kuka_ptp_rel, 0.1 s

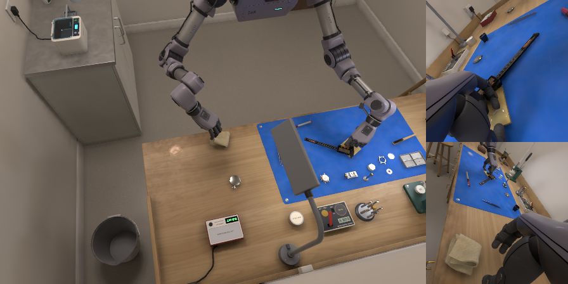R joints 12 40 113 69 -89 -35, 471 -340 142, 0 0 -100, 54 84 0, 44, tips 15 17 124, 23 76 125, 5 77 125, -13 76 121, -34 77 109. L joints 37 17 56 48 -78 -66, 612 332 2, 1 -1 -100, -58 82 -2, 12, tips 16 -26 108, 22 -63 109, 5 -44 69, -11 -40 61, -27 -38 55. Torso joints 520. Base. Camera 1087 -490 1178, -46 13 -88, 23 97 2

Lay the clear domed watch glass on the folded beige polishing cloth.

R: GRIP(43.7)
L: PTP_REL {A1 -0.05, A2 0.10, A3 0.67, A4 0.00, A5 -0.44, A6 0.44}
L: GRIP(0.0)
L: SET_middle({middle_x 0.0, middle_y 0.0, middle_z -1.0})
L: SET_little({little_x 0.0, little_y -0.5, little_z -0.9})
